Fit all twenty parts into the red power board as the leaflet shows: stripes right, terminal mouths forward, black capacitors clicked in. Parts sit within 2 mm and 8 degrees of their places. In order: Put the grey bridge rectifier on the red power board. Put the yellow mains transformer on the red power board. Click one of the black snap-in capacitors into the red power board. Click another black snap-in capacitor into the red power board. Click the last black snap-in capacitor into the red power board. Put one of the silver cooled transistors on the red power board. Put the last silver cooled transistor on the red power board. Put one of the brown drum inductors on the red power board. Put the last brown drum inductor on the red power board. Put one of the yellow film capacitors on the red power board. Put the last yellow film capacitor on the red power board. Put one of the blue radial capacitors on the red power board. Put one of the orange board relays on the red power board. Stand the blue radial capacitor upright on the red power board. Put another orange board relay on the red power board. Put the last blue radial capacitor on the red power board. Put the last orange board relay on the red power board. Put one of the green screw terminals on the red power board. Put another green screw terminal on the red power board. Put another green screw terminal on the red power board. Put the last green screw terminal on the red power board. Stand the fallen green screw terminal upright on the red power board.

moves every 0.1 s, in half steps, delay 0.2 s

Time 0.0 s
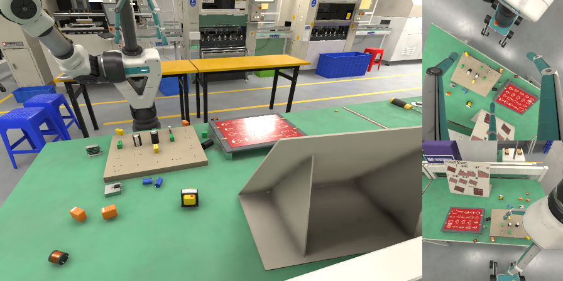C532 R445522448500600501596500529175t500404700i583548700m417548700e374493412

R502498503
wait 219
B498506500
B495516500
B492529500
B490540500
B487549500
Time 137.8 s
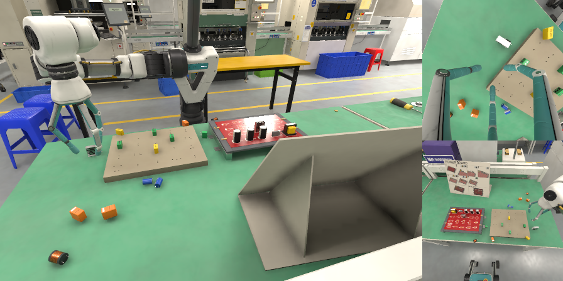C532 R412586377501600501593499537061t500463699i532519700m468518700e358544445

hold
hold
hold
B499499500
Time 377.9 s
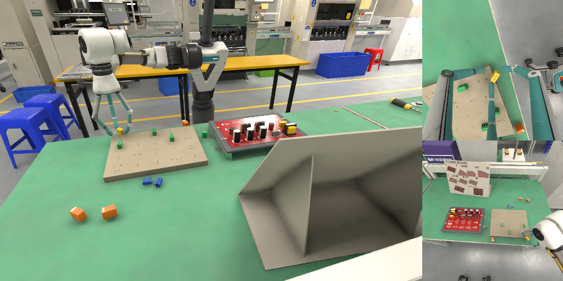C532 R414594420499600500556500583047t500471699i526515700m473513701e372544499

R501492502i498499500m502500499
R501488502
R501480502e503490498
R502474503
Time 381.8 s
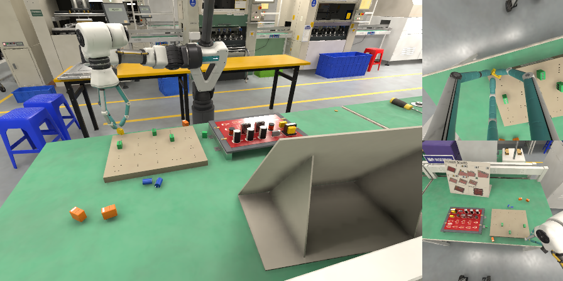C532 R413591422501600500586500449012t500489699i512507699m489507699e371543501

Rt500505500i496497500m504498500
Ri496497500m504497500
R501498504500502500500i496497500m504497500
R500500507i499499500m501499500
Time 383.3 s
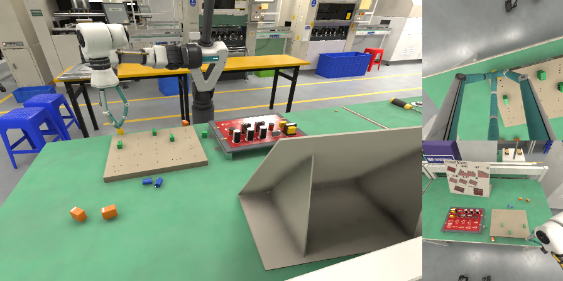C532 R413591423501600500586500448000t500500697i504504699m498506699e370543502

R501500502
hold
R502500503
R502502503
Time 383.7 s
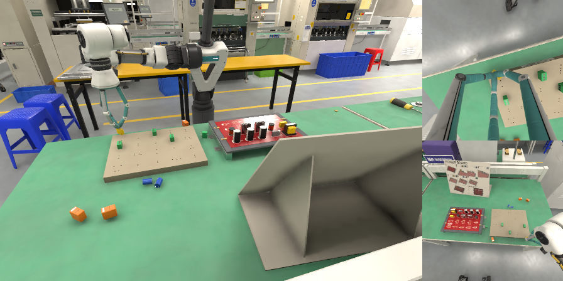C532 R413591423500600500586500448000t500501697i504504699m498506699e370543502

R501504502
R501506502
R500508503t500537479
R500508503m540466467
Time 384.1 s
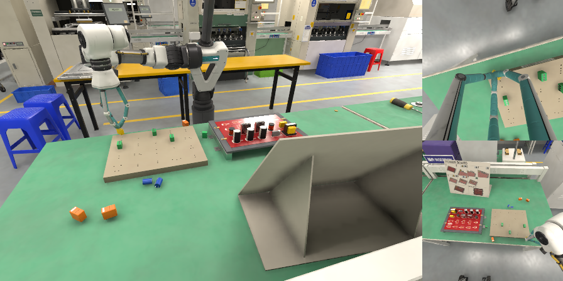C532 R413592423500600500586500448000t500501697i505504699m498507699e370543502

R501504502t500475514i526524521m462506522
R502502503i528525523
R502504503
hold
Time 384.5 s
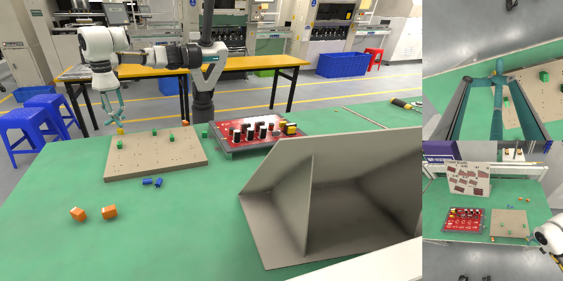C532 R412593423500600500586500448053t500525685i477476680m541493675e370544502

hold
Ri501512503m482497506
hold
hold
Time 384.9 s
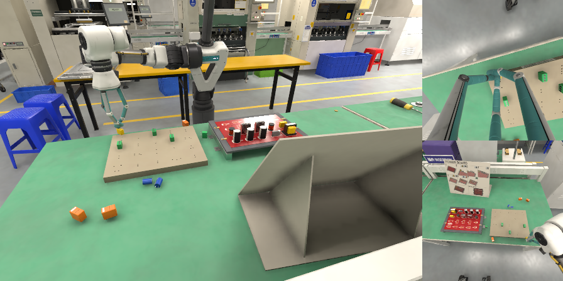C532 R413593423500600499586499449010t500507696i501489697m516504694e370544502

hold
hold
hold
hold
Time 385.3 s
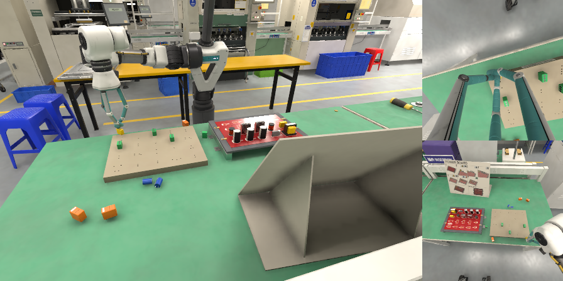C532 R413593423501600499586499449010t500507696i501489697m516504694e370544502

hold
hold
hold
hold
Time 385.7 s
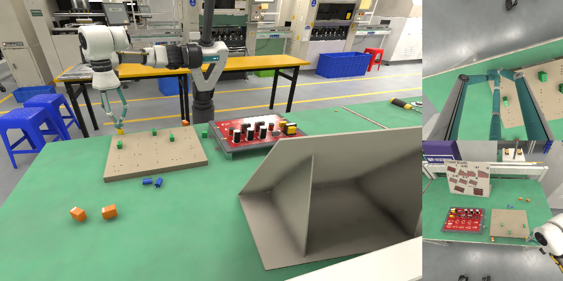C532 R413593423500600499586499449010t500507696i501489697m516504694e370544502

hold
hold
hold
hold
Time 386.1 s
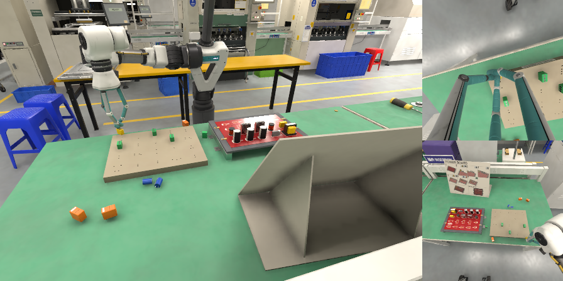C532 R413593423500600499586499449010t500507696i502489697m516504694e370544502

hold
hold
hold
hold
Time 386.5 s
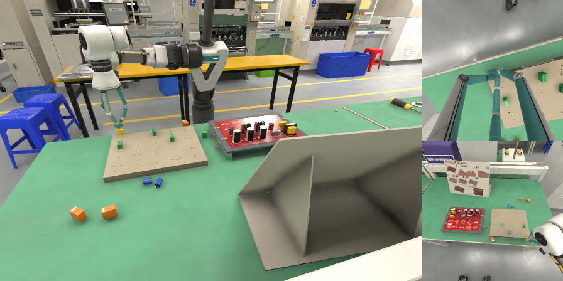C532 R413593423500600499586499449009t500507696i502489697m515504694e370544502

hold
hold
hold
hold
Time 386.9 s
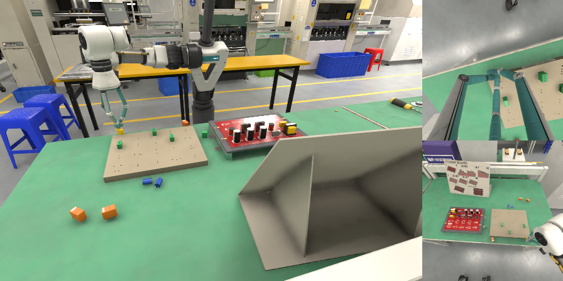C532 R413593423500600499586499449009t500507696i502489697m515504694e370544502

hold
hold
hold
hold
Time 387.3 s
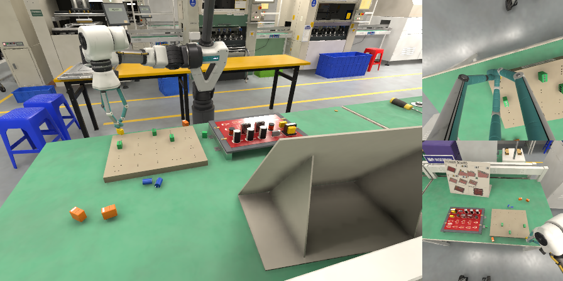C532 R413593423501600499586499449009t500507696i502489697m515504694e370544502

hold
hold
hold
hold
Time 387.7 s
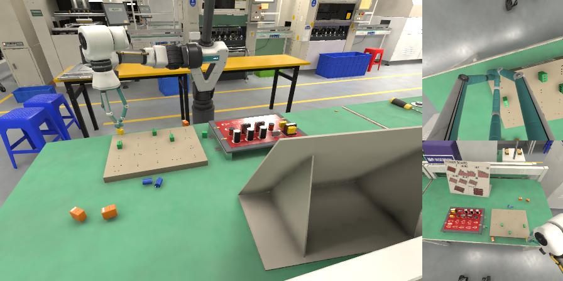C532 R413593423500600499586499449009t500506696i502489697m515504694e370544502

hold
hold
hold
hold
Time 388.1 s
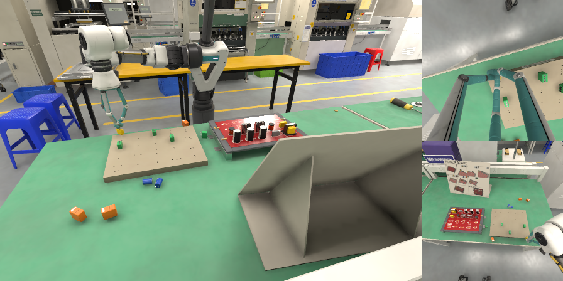C532 R413593423500600499586499449009t500506696i502489697m515504694e370544502

hold
hold
hold
hold
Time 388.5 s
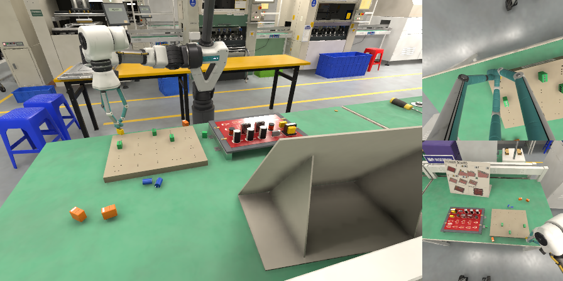C532 R413593423500600499586499449009t500506696i502489697m515504694e370544502

hold
hold
hold
hold
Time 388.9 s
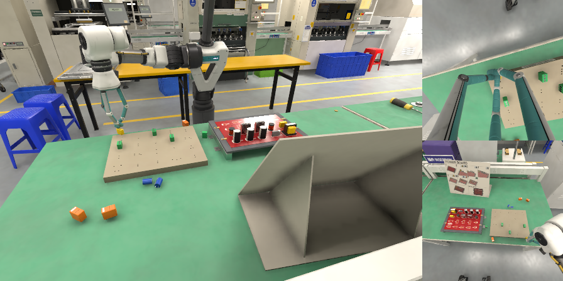C532 R413593423500600499586499449009t500506696i502489697m515504694e370544502

hold
hold
hold
hold
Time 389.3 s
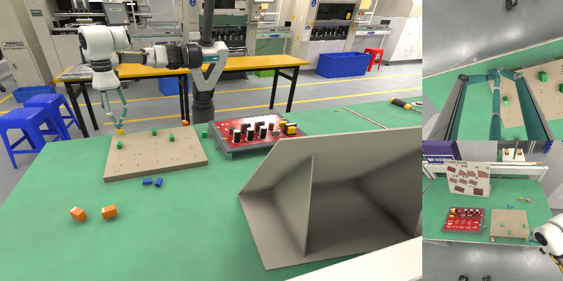C532 R413593423500600499586499449009t500506696i502489697m515504694e370544502

hold
R500510500
hold
hold
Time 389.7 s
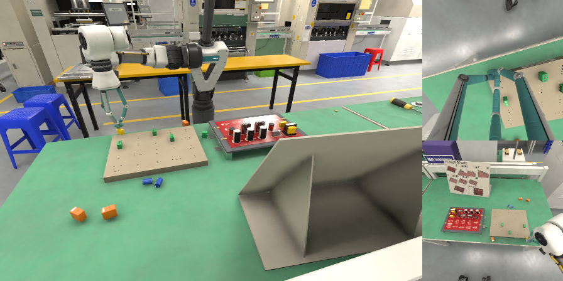C532 R413593423500600499586499449009t500506696i502490697m515504694e370544502

hold
hold
hold
hold
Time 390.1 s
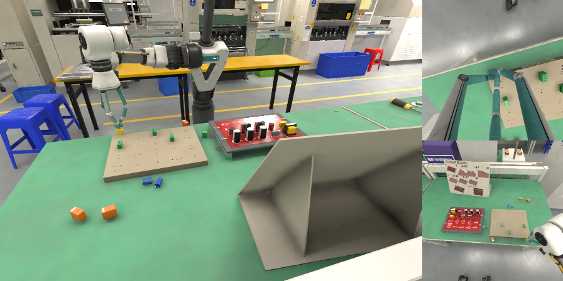C532 R413593423500600499586499449009t500506696i502490697m515504694e370544502

hold
hold
hold
hold
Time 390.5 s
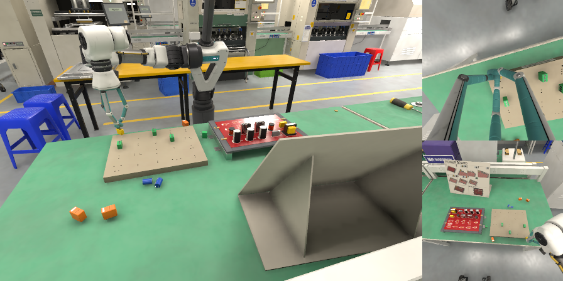C532 R413593423500600499586499449009t500506696i503490697m515505694e370544502

hold
hold
hold
hold
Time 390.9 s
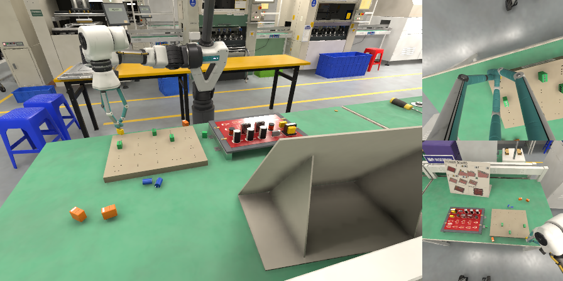C532 R413593423500600499586499449008t500506696i503490697m515505694e370544502

hold
hold
hold
hold
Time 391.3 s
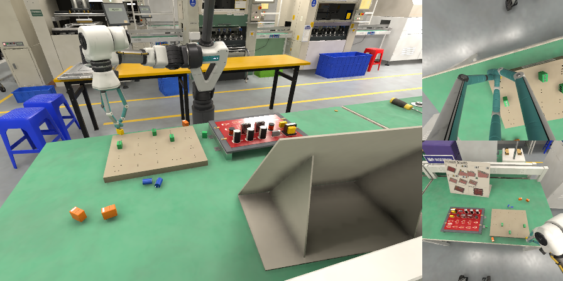C532 R413593423500600499586499449008t500506696i503490698m515505694e370544502

hold
hold
hold
R500510503
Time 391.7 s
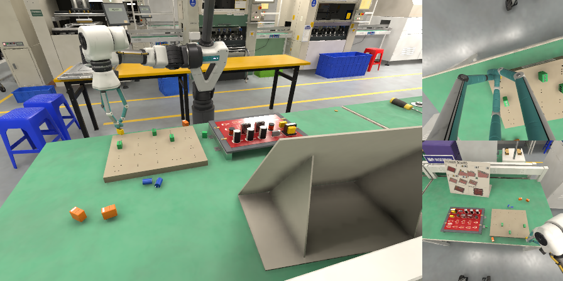C532 R413593423500600499586499449008t500506696i503490698m515505694e370544502

R500512503
R498512504
R498514504
R498514504
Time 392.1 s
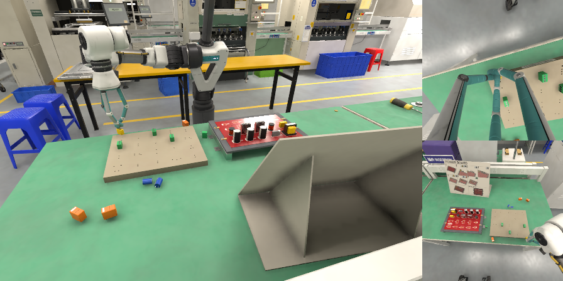C532 R413593423500600499586499449008t500506696i503490698m515505695e370544502

R498516504
hold
hold
hold
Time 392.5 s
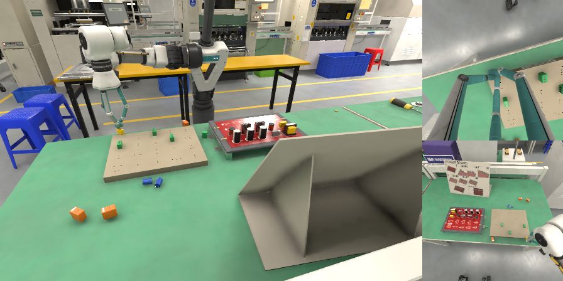C532 R413593423500600499586499449008t500506696i503490698m515505695e369544503

hold
hold
hold
hold
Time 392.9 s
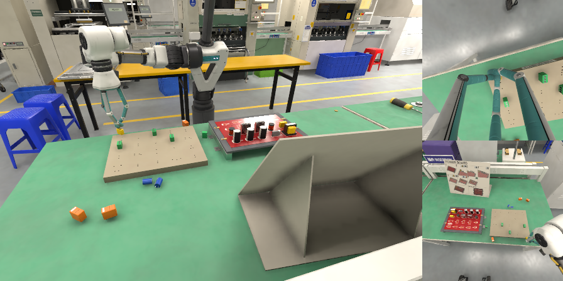C532 R413593424500600499586499449008t500506696i503490698m515505695e369544503

hold
hold
hold
hold
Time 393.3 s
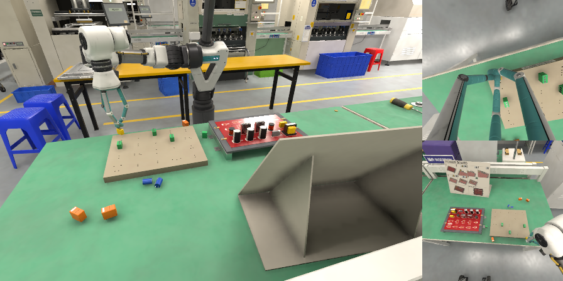C532 R413593424501600499586499449008t500506696i503490698m514505695e369544503

hold
hold
hold
hold
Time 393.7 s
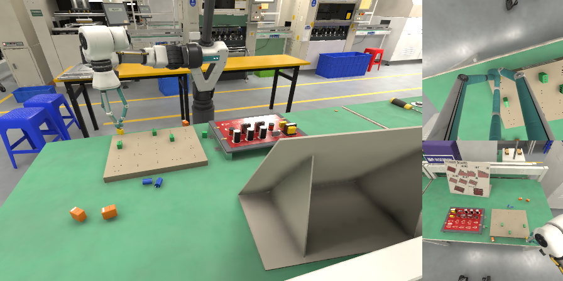C532 R412593424500600499586499449008t500506696i503490698m514505695e369544503

hold
hold
hold
hold
